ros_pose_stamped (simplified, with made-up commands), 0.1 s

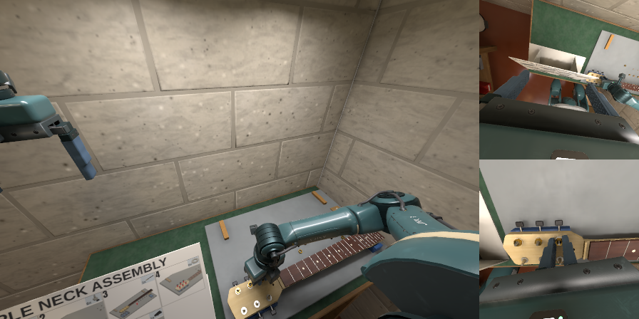R 297 -183 68, 1 1 -100, 17 -99 -1, 14. L 414 184 488, 0 0 -100, 0 -100 0, 110. Base. Head -22 32. Camera 113 -34 650, 79 -32 -53, -37 -93 0
right_pose: {position: {x: 0.2974, y: -0.1833, z: 0.0680}, orientation: {x: -0.996, y: -0.086, z: -0.004, w: 0.006}}
right_gripper: {position: 0.0137}
left_pose: {position: {x: 0.4139, y: 0.1841, z: 0.4882}, orientation: {x: -1.000, y: 0.000, z: 0.000, w: 0.000}}
left_gripper: {position: 0.1100}
base: {forward: 0.0000, left: 0.0000, turn_left: 0.000}
head: {pan: -0.383, tilt: 0.560}

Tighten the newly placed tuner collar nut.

right_pose: {position: {x: 0.2977, y: -0.1823, z: 0.0680}, orientation: {x: -0.987, y: 0.158, z: -0.001, w: 0.007}}
right_gripper: {position: 0.0037}
left_pose: {position: {x: 0.4138, y: 0.1843, z: 0.4882}, orientation: {x: -1.000, y: 0.000, z: 0.000, w: 0.000}}
base: {forward: -0.0001, left: 0.0001, turn_left: 0.000}
